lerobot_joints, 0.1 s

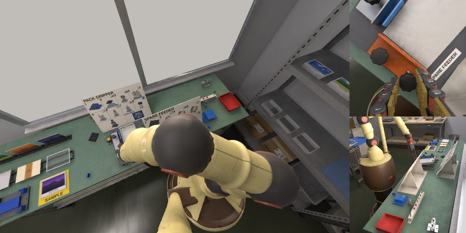R joints -68 -9 63 97 -25 22 -148, 240 396 108, 20 6 -98, 84 -53 14, 26. Torso joints 255. Base. Camera 37 187 948, 47 -7 -88, -13 -99 0
{"j1.pos": -67.7, "j2.pos": -8.5, "j3.pos": 62.7, "j4.pos": 97.4, "j5.pos": -24.7, "j6.pos": 22.4, "j7.pos": -148.2, "grip.pos": 20, "t1.pos": 255.5, "forward.pos": 0.0, "left.pos": 0.0, "turn_left.pos": 0.0}

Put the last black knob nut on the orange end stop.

{"j1.pos": -67.7, "j2.pos": -8.2, "j3.pos": 62.8, "j4.pos": 97.1, "j5.pos": -24.7, "j6.pos": 22.3, "j7.pos": -148.1, "grip.pos": 13, "t1.pos": 255.5, "forward.pos": 0.1, "left.pos": -0.1, "turn_left.pos": 0.0}
